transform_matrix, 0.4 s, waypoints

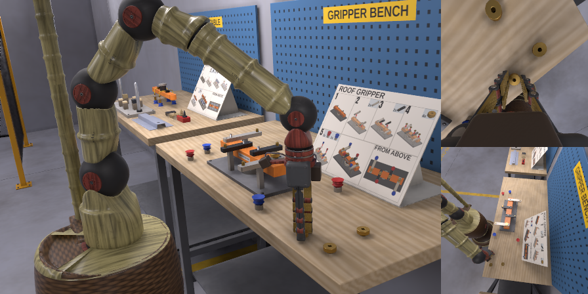R 415 -343 24, 0 0 -100, -66 -75 0, 28. Base. Camera -117 -1114 521, 39 88 -29, 90 -43 -8
matrix: 0.748 -0.664 -0.002 0.415 -0.664 -0.748 0.001 -0.343 -0.002 0.001 -1.000 0.024; gripper: 0.028
base: 0.000 0.000 0.000

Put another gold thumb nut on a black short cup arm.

matrix: 0.765 -0.644 -0.002 0.416 -0.644 -0.765 0.001 -0.338 -0.002 0.000 -1.000 0.080; gripper: 0.014
